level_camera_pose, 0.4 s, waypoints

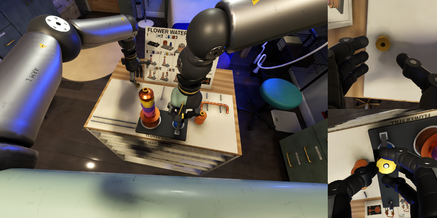R 67 437 250, 0 100 0, -96 0 29, 19, tips 0 -14 143, 23 5 143, 0 23 147, -23 5 143. L -161 581 575, 0 100 0, -12 0 -99, 40, tips 0 30 145, 23 -28 147, 0 -28 146, -23 -28 147. Base. Head 3 58. Camera 1516, 0 85 53, 100 0 0
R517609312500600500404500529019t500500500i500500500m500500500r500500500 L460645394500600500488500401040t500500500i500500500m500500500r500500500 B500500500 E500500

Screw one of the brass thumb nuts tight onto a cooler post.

R517609312499600500407499537004t500518491i500503502m500474491r500499500 Lt500501500i500499500
